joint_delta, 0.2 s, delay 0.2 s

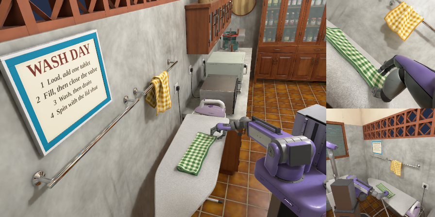R joints 110 72 17 72 -69 -101, 58 -548 925, 41 -29 -86, 70 -50 50, 40, tips 15 20 122, 23 75 122, 6 75 123, -8 31 79, -18 32 71. Torso joints 694. Camera 845 493 1879, -32 -82 -48, -91 41 -9

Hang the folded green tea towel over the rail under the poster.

R482580496383491619499t500500500i500500500m500500499r500500500l500500500
